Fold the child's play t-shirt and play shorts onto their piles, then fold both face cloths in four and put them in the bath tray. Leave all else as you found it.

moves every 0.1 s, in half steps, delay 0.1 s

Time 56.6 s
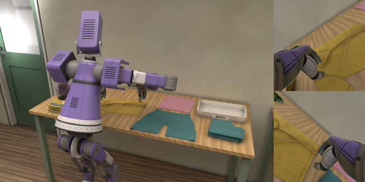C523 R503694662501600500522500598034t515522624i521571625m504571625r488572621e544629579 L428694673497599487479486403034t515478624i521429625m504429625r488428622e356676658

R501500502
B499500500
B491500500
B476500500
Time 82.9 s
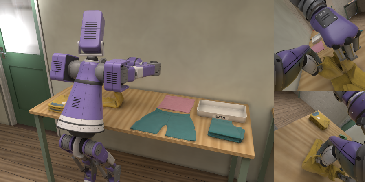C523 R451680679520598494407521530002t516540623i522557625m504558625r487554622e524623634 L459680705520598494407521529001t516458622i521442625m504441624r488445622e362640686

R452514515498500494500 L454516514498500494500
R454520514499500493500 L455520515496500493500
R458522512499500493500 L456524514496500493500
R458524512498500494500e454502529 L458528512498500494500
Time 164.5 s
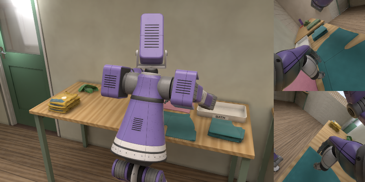C523 R508692598500600500405500531036t515521624i521572626m504572625r487573622e599656566 L542693646500600499409500542035t515478625i521428625m504428625r487428622e457638626

R445538510503512500500 L481536521500524497500
R457540508500510500500 L486538517500520500500
R470538508500508500500 L490538513500516500500
R481538506 L494538508500510500500
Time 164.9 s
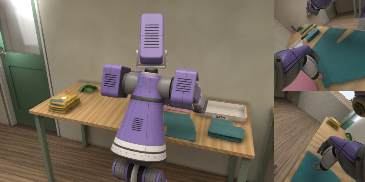C523 R496700600500600499409500540036t515521624i521572626m504572625r487573622e588663568 L538702651501600499419502558035t515478625i521428625m504428625r487428622e462642625

R491536502501502502500 L498536504500504500500e516508497
R497536500 L500536503
R500532500 L501530502
R501520502 L502520499
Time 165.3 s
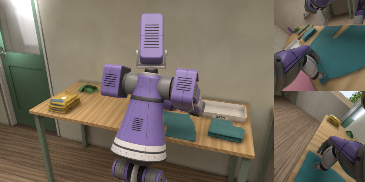C523 R493709601500600500410500543036t515521624i521572626m504572625r487573622e585667566 L537710652502600498422502562035t515478625i521428625m504428625r487428622e466645624

hold
L500500500
hold
R500500497
R502508499501500502500 L500508500
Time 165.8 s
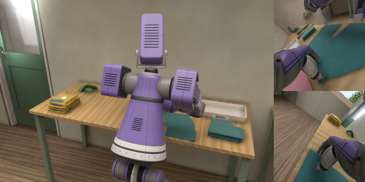C523 R493711601500600500410500543036t515521624i521572626m504572625r487573622e585668565 L537712652502600498421502562035t515478625i521428625m504428625r487428622e467646624

R503514497 L500514500
R503518497 L500518500
R502516499 L500518500
R500514500 L500516500
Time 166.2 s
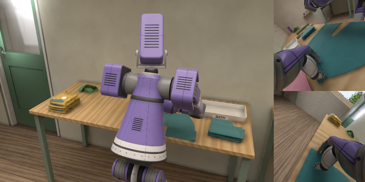C523 R494714601499600501410499543036t515521624i521572626m504572625r487573622e586669564 L537715652502600498421502562035t515478625i521428625m504428625r487428622e468647623

R500510500 L498510501
hold
hold
Lt500501500
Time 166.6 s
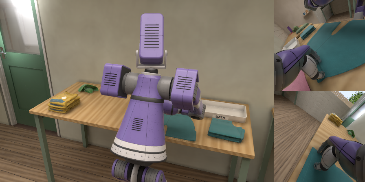C523 R494716600499600501410499543036t515521624i521572626m504572625r487573622e585670563 L537716652501600499421502562034t515478624i521428625m504428625r487428622e469648623

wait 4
R500500503
hold
hold
hold
Rt500501500i500497500r500495500 L500508497t500500501r500504500
R503502500t501508499i500494499m500498500r500493500 L502508496t500493499i500504499m500502499r500506500
R506502498t501514497i499491498m500496499 Lt501486497i500508498m500504499
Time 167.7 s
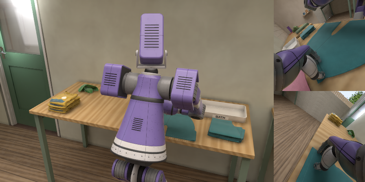C523 R494716601499600501410499543035t515521624i521570626m504572625r487571622e585670563 L538716652501600499421502562035t515479624i521429625m504429625r487430622e469648623

R506500498t501518496i499490498m500494499r500496500 L502508496t501481496i500509498m500505499
R506500498i500492498m500494499r500497500 L505506496i500507499r500502500
Rt500508498i500494499m500495499r500496500 L505506496t501491498i500505500m500504500r500503500
R503500497t500505499i500495499m500496499r500496500 L505504496t501495499i500504500m500504500r500504500
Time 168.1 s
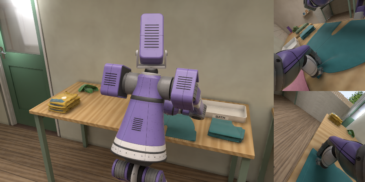C523 R495716600499600501410499543008t516539621i521560623m504566624r487565622e586670562 L538717651501600499421502562011t516462621i521438623m504434624r487434622e469648623

R503500497t499490504i500504502m500500501 Lt500496499i500504499m500504500r500504500
R504502499t499492504i500502502m500498501r500497500 L503504497t500496499i500504499m500504500r500503500
R504500499t499495503i500501502m500498501r500496500 L503504497t500496499i500504499r500503500
R504500499t500502501i500497501m500496501 L503504497t500496499m500503500
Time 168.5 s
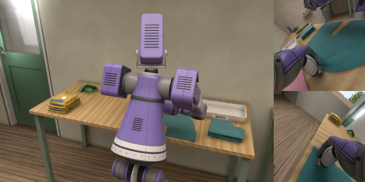C523 R496716600499600501410499543013t515534624i521560625m504564625r487560622e587670562 L539717651502600498421502562004t517459621i521441623m504438624r487439622e470648623

Ri500497500m500496500 L503504497t500495499i500504499r500502500
Rm500495500 L503504497m500502500r500502500
Rt500504499i500496499m500499499r500495500 Lt500494499i499505499m500502500r500502500
Rt501510497i500493498m500498499 Lt500494498m500502500
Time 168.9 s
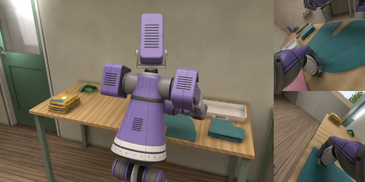C523 R496716600499600501410499543007t515536624i521557625m504558625r487558622e588669562 L540717650502600498421502562003t517459621i521441624m504440624r487441622e470648623

Rt501516494i500490496m500497498 Lt500493498i500506499m500503500r500502500
Rt501514495
Li500507498m500503499r500502500
Lt500491497m500504499r500502499
